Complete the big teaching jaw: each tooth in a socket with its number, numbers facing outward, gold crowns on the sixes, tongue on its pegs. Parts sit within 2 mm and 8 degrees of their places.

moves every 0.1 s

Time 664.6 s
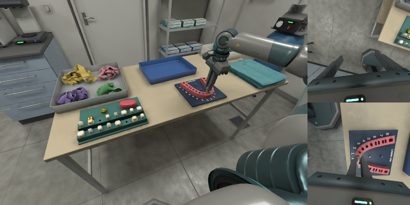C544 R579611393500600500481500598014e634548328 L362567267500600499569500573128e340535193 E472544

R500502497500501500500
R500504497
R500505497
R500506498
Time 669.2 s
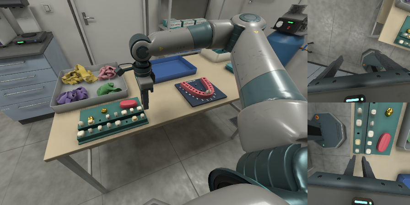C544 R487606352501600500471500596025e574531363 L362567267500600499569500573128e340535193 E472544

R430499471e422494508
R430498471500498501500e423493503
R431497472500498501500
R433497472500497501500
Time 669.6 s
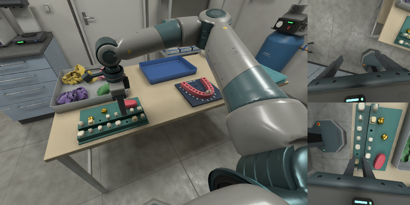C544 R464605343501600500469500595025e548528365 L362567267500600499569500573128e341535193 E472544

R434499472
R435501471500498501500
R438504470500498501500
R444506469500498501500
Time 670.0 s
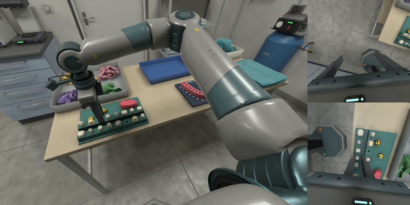C544 R445606335501600500466501594025e524529361 L362567267500600499569500573128e341535193 E472544

R457509475500498501500e453505485
R471511483
R485511492
R494509497
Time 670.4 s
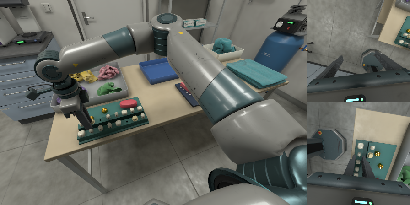C544 R432610328501600500465501594025e512530357 L363567267500600500569500573128e341535193 E472544

R499508499
R500506500
R501505500
R501504500
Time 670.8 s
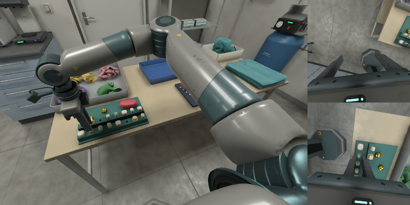C544 R432612328501600500465500594025e511532357 L362567267500600500569500573128e341535193 E472544

hold
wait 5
R502499500
hold
hold
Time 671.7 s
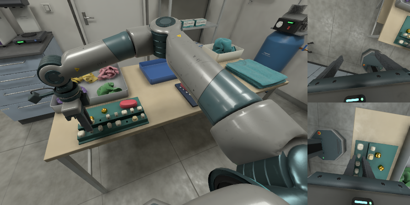C544 R432612328500600500465500594025e511532357 L362567267500600500569500573128e341535193 E472544

R502499500
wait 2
R502503500
R502507500
R501514500500499500500
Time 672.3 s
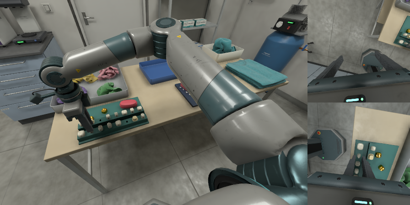C544 R432614329501600500465500594025e511533358 L362567267500600500569500573128e341535193 E472544

R501518500
R501516500
R501512500
hold
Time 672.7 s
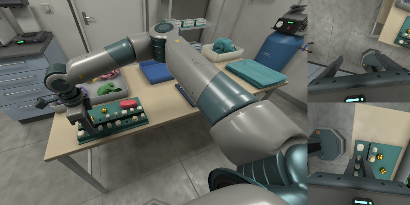C544 R432619329501600500464501593025e510536358 L362567267500600500569500573128e341535193 E472544

hold
R501500500
R501500500500500501475
hold
R502499500
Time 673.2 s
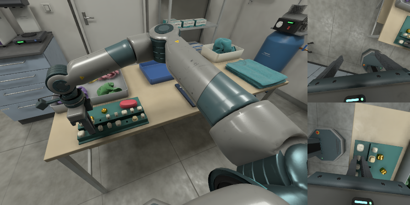C544 R432620329500600500464500593015e511537358 L362567267500600500569500573128e341535193 E472544

hold
hold
hold
R501491500
R501483500
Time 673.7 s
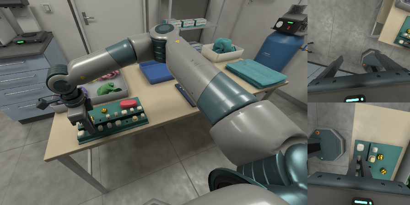C544 R432619329500600500464500593015e511536358 L362567267500600500569500573128e341535193 E472544

R502469500
R504459501500499500500
R510455504500497500500
R520459509500496499500
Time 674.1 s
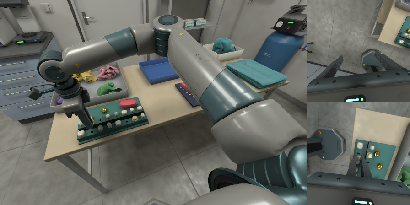C544 R433608329500600500463500593015e513530358 L362567267500600500569500573128e341535193 E472544

R536470516500495499500
R551480521500495499500
R562488525500494500500e561494515
R566492527500494500500
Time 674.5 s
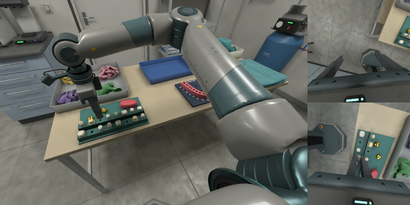C544 R447600336500600500457500590015e528526361 L363567267500600500569500573128e341535193 E472544

R567496528500494500500
R566499528500494499500
R565501527500494499500
R564501526500494499500e564507500
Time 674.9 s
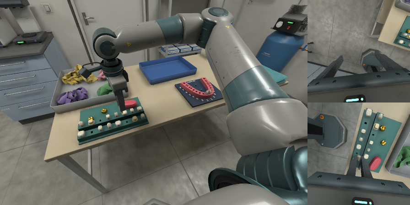C544 R468600345499600500451499587015e552528365 L362567267500600500569500573128e340535193 E472544

R564501526500494499500
R565501526500494499500
R566500526500494499500
R567499527500494499500
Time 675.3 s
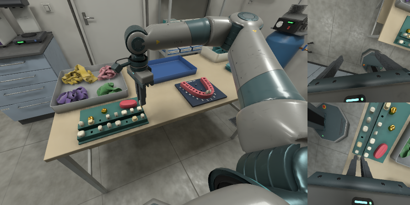C544 R489600354500600500445500583015e574531363 L362567267500600500569500573128e340535193 E472544

R567498528500494499500e565512483
R566497529500494500500e562510479
R566498529500494500500e559512477
R567499529500494499500e557513475
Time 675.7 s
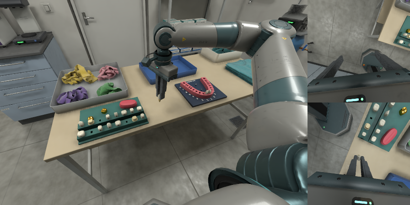C544 R511599364499600500439500579015e596535356 L362567267500600500569500573128e340535193 E472544

R566500529500494499500e552514474
R565500529500494499500e548513473
R564498528501494499500e545512472
R564496527501494499500
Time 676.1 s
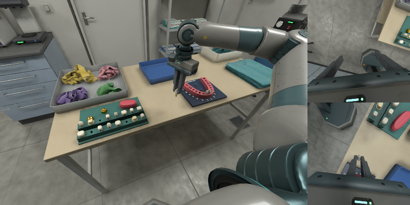C544 R533599373500600500434500575015e614539347 L362567267500600500569500573128e340535193 E472544

R565497529501494499500
R565498531500494500500
R565498531500494500500
R564497529500494499500
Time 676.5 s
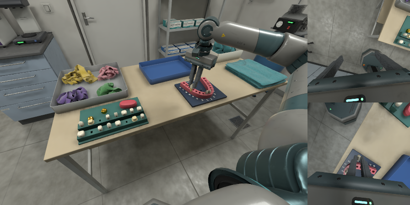C544 R551599382499600500429500570015e625544338 L362567267500600500569500573128e340535193 E472544

R563499527501494499500
R562503527501494499500
R560507527501494499500
R556510525501494499500
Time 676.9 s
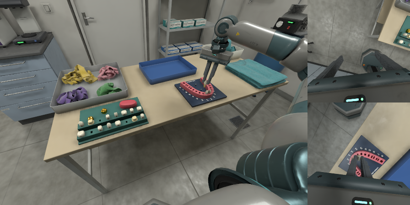C544 R575599393499600500424500564015e632547331 L362567267500600500569500573128e340535193 E472544

R545514519501495499500
R531517513
R517517507501498499500
R508514502
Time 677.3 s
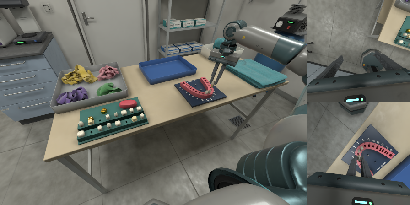C544 R587605398500600500421500561015e634549328 L362567267500600500569500573128e340535193 E472544

R503512500
R501510498
R500508498
R500507498
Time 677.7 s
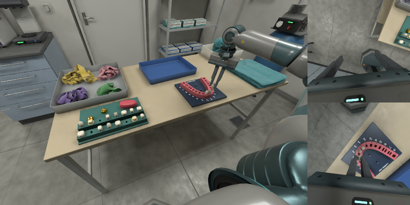C544 R588609399501600500420500560015e635550328 L362567267500600499569500573128e340535193 E472544

R500505499
R500503499
hold
hold
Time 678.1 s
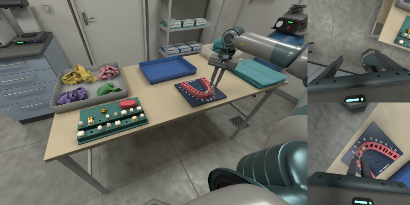C544 R588611399500600500420500560015e635551327 L362567267500600499569500573128e340535193 E472544

R500499499
hold
hold
hold
hold
R499499499
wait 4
R500500499
R500501499
R500503499
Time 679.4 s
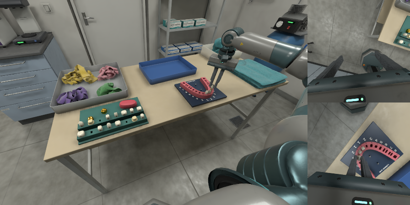C544 R588611399500600500420500560015e635551328 L362567267500600499569500573128e340535193 E472544

R500505499
R501506499
R501506499
R501506499
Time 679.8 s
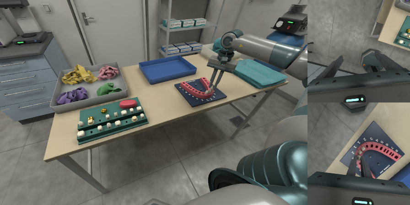C544 R588613399500600500420500560015e635551327 L362567267500600499569500573128e340535193 E472544

R500506499
R500506499
R500506499
R500506499
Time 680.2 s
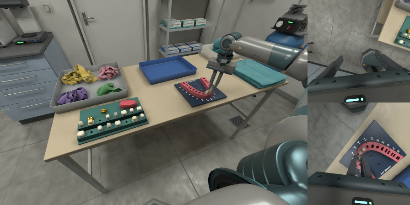C544 R588615399500600500420500560015e635551327 L362567267500600499569500573128e340535193 E472544

R500506499
R501506499
R501506499
R501505499
